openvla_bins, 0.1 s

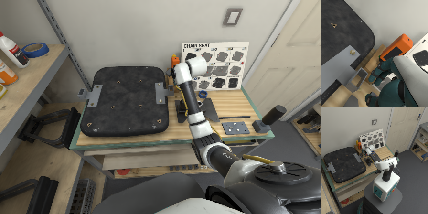R 95 -119 750, -3 60 80, -23 -78 58, 24, tips 15 27 124, 24 66 125, 6 66 125, -10 40 66, -21 39 60. Base. Head -20 50. Camera 677, 0 -63 -78

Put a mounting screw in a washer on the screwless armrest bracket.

135 132 124 129 136 137 62 128 128 128 128 128 128 128 128 128 128 128 128 128 128 128 128 128 128 128 128
